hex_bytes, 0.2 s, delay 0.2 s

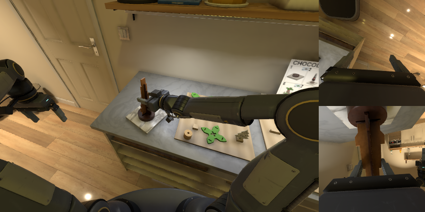R -74 398 458, -73 31 61, -65 0 -76, 52. L -472 418 335, 0 100 0, -100 0 -3, 110. Base. Camera 1411, 0 71 70, 100 0 0

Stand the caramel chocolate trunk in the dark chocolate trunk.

8167FE80680080080091F80080B820800800800000800800800
